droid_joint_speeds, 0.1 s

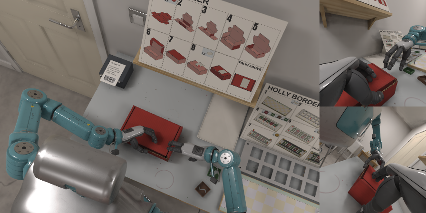R joints 23 52 -29 107 110 -67 -72, 364 -169 948, -2 42 -91, -4 91 42, 90, tips 15 -5 125, 21 99 126, 4 99 126. L joints 59 39 -98 129 -6 -45 117, 339 -42 951, -6 -70 -71, -95 25 -16, 39, tips 15 -19 124, 21 -74 125, 4 -72 125. Torso joints 360. Base. Camera 9 -245 2281, 35 17 -92, 44 -90 0

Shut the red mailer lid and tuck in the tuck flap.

[0.00, 0.00, 0.00, -0.01, 0.00, 0.00, -0.01, 0.07, 0.000, 0.000, 0.000, 0.000, 0.000, 0.000, 0.000, 0.000, 0.000, -0.53, 0.05, 0.14, -0.09, -0.98, 0.15, 0.08, 0.59, 0.000, 0.000, 0.000, 0.000, 0.000, 0.000, -0.009, -0.003, -0.001, 0.000, 0.000, 0.000, 0.00]
